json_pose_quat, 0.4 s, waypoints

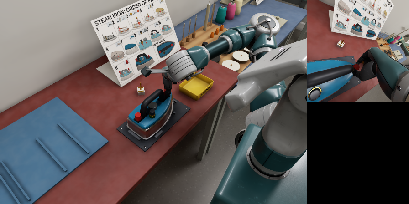R 421 -246 104, 0 0 -100, 65 -76 0, 7, tips 15 31 124, 15 61 125, 7 45 63, -10 43 56, -22 42 51. Base. Camera 113 308 707, 38 -57 -72, -83 -56 0
{"arm": {"position": [0.421, -0.246, 0.104], "rotation": [0.002, -0.938, -0.348, -0.002], "gripper": 0.007, "thumb": [0.015, 0.031, 0.124], "index": [0.015, 0.061, 0.125], "middle": [0.007, 0.045, 0.063], "ring": [-0.010, 0.043, 0.056], "little": [-0.022, 0.042, 0.051]}, "base": [0.000, 0.000, 0.000]}

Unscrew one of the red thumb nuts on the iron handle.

{"arm": {"position": [0.421, -0.246, 0.105], "rotation": [0.000, -0.920, -0.393, -0.002], "gripper": 0.000, "thumb": [0.015, 0.039, 0.122], "index": [0.017, 0.053, 0.122], "middle": [0.006, 0.045, 0.063], "ring": [-0.011, 0.043, 0.056], "little": [-0.021, 0.042, 0.050]}}
